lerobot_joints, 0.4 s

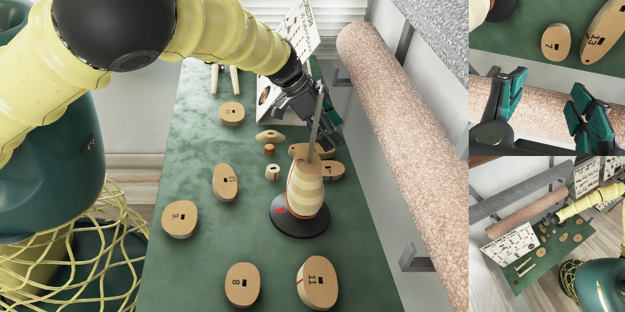R joints 130 7 56 108 79 55 -80, 745 154 132, 62 5 -78, -8 100 0, 66. Torso joints 405. Base. Camera 678 -607 698, -16 73 -66, 98 22 1
{"j1.pos": 129.9, "j2.pos": 7.4, "j3.pos": 56.4, "j4.pos": 107.9, "j5.pos": 79.1, "j6.pos": 55.1, "j7.pos": -80.4, "grip.pos": 59, "t1.pos": 405.2, "forward.pos": 0.0, "left.pos": 0.0, "turn_left.pos": 0.0}

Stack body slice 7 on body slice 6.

{"j1.pos": 124.8, "j2.pos": 9.1, "j3.pos": 53.0, "j4.pos": 109.7, "j5.pos": 63.2, "j6.pos": 46.7, "j7.pos": -80.1, "grip.pos": 59, "t1.pos": 404.9, "forward.pos": 0.0, "left.pos": 0.0, "turn_left.pos": 0.0}
